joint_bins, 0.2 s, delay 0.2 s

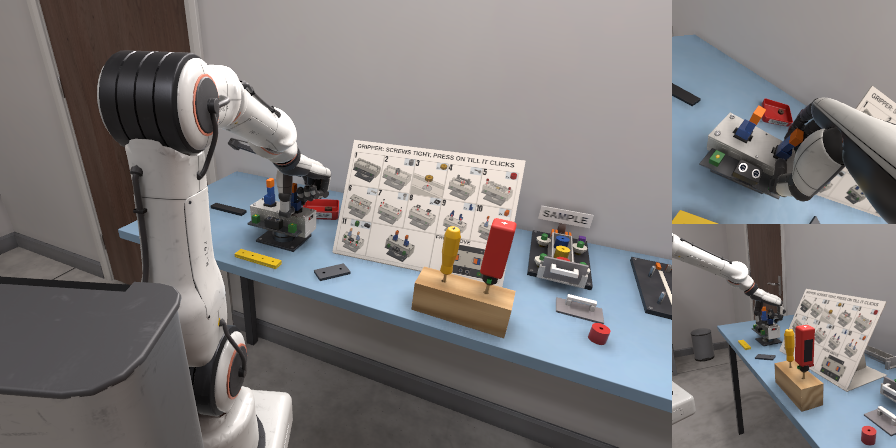R joints 4 -2 117 -30 31 29, 630 -51 918, 10 4 -99, 91 -40 7, 20, tips 24 38 155, 24 96 157, 9 62 105, -14 57 91, -31 56 83. Torso joints 357. Base. Camera -353 -218 1391, 89 6 -46, 8 -100 2

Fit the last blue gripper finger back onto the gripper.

128 124 122 131 138 119 67 125 120 139 126 137 140 128 128 128 128 128 128 128 128 128 128 128 128 128
